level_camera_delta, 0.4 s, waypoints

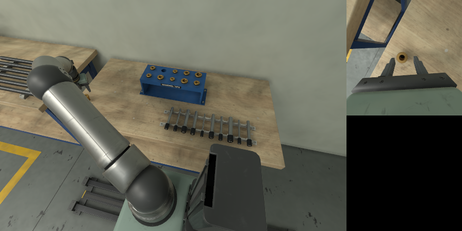R -524 647 661, -10 97 24, 92 0 39, 51. Base. Camera 727, 0 80 60, 100 0 0

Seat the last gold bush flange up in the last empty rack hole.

R492520499500500500500
